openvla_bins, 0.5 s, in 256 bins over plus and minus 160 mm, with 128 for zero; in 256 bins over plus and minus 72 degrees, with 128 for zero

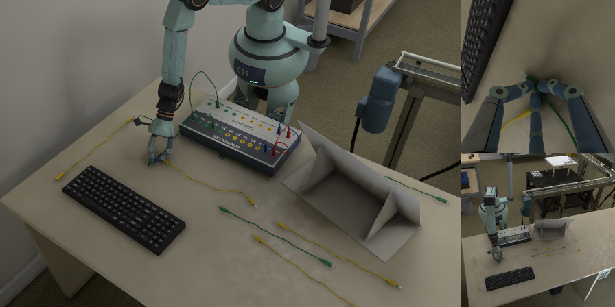R -275 16 1575, -27 94 22, 38 -11 92, 12, tips 0 -18 147, 12 1 143, -12 1 144. Base. Camera 1147, 0 -70 -71

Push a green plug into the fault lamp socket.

128 128 128 128 128 128 13 128 129 128 107 114 113 149 114 113 128 128 128
